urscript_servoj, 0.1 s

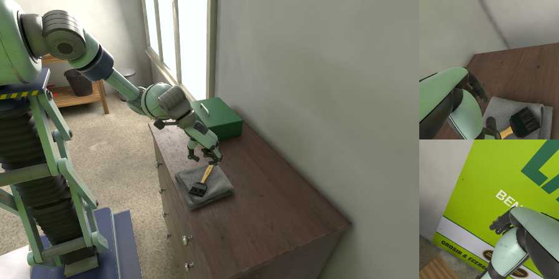R joints 124 7 -82 98 88 -98 90, 445 87 506, 0 0 -100, 100 0 0, 96, tips 15 -12 123, 21 106 124, 4 106 125, -13 107 122. L joints -23 30 38 129 20 -89 35, 328 536 116, 0 1 -100, -68 -73 0, 17, tips 17 -25 107, 17 -69 108, 6 -43 74, -10 -40 66. Torso joints 486. Camera 861 319 609, -75 33 -57, 39 92 2
servoj([2.1726, 0.1219, -1.4371, 1.7042, 1.5301, -1.7063, 1.5756]) # right
rq_move(0) # right
set_thumb([0.015, -0.012, 0.123]) # right
set_index([0.021, 0.106, 0.124]) # right
set_middle([0.004, 0.106, 0.125]) # right
set_ring([-0.013, 0.107, 0.122]) # right
servoj([-0.4048, 0.5253, 0.6555, 2.2573, 0.3483, -1.5462, 0.6183]) # left
rq_move(211) # left
set_thumb([0.017, -0.025, 0.107]) # left
set_index([0.017, -0.069, 0.108]) # left
set_middle([0.006, -0.043, 0.074]) # left
set_ring([-0.010, -0.040, 0.066]) # left
set_torso([0.486])

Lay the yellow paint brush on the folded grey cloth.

servoj([2.1728, 0.1222, -1.4368, 1.7055, 1.5305, -1.7065, 1.5766]) # right
servoj([-0.3072, 0.6095, 0.6246, 2.2936, 0.3800, -1.6928, 0.6670]) # left
set_thumb([0.017, -0.025, 0.106]) # left
set_middle([0.006, -0.043, 0.073]) # left
